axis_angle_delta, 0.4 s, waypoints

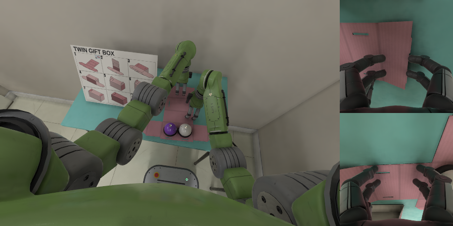R 477 -55 840, -1 20 -98, -100 -1 1, 83, tips 19 -47 146, 18 52 146, -18 47 147, -18 -47 147. L 599 8 842, -13 0 -99, 99 2 -13, 43, tips 19 30 131, 18 -29 131, -18 -29 130, -18 30 131. Base. Camera 97 8 1513, 45 6 -89, 13 -99 0

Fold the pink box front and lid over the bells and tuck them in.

right position: -0.2 0.0 -0.8; rotation: 0.71 -0.59 -0.38 0.7; gripper: 6.9; thumb: 0.0 -0.3 0.0; index: 0.0 -0.7 0.2; middle: 0.0 0.0 0.0; ring: 0.0 0.0 0.0
left position: -2.3 0.0 2.5; rotation: -0.08 0.74 0.66 0.7; gripper: 2.5; thumb: 0.0 -0.8 -0.3; index: 0.0 0.0 0.0; middle: 0.0 0.0 0.0; ring: 0.0 -0.5 -0.1
base: 0.0 0.0 0.0
